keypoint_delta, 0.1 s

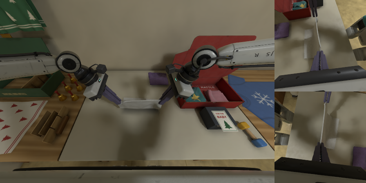R 125 394 264, -32 95 0, 1 0 100, 3. L -100 395 266, 47 88 -1, -1 0 -100, 3. Base. Head 0 50. Camera 551, 0 77 64, 100 0 0

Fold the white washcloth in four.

R500516483500500503500501494 L500516482499500504499500495 B500500500 E500500
